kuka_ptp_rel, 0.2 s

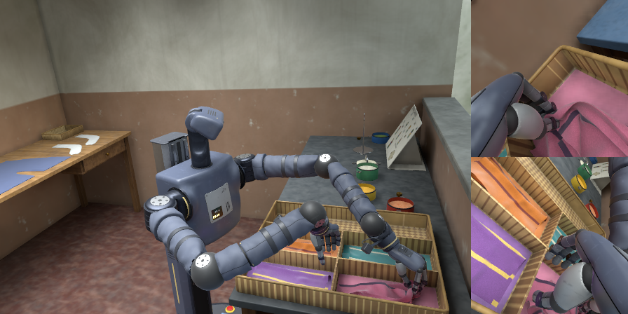R joints 84 22 -67 83 105 -79 -53, 530 16 929, 15 6 -99, -35 94 0, 50, tips 15 14 125, 21 80 126, 4 79 125, -13 80 122, -28 82 109. L joints 97 21 -116 64 63 -41 64, 764 136 821, 18 0 -98, -98 1 -18, 0, tips 14 -39 125, 22 -50 126, 4 -50 126, -13 -47 122, -27 -49 109. Torso joints 550. Base. Camera 993 -880 1630, -62 70 -34, 77 64 -8

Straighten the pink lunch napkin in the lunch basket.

R: PTP_REL {A1 -0.12, A2 -0.45, A3 -0.11, A4 -0.78, A5 -0.18, A6 0.07, A7 -0.45}
R: GRIP(36.2)
R: SET_thumb({thumb_x -0.1, thumb_y 6.2, thumb_z 0.0})
R: SET_index({index_x 0.0, index_y -10.1, index_z 0.0})
R: SET_middle({middle_x 0.0, middle_y -5.1, middle_z 0.0})
R: SET_ring({ring_x -0.1, ring_y -4.3, ring_z 0.1})
R: SET_little({little_x -0.1, little_y -7.1, little_z 0.0})
L: PTP_REL {A1 0.22, A2 0.88, A3 0.68, A4 -0.62, A5 3.35, A6 2.88, A7 -8.81}
L: SET_thumb({thumb_x 0.8, thumb_y -4.0, thumb_z -2.2})
L: SET_index({index_x -0.8, index_y 2.6, index_z 0.0})
L: SET_middle({middle_x 0.2, middle_y 1.1, middle_z -0.7})
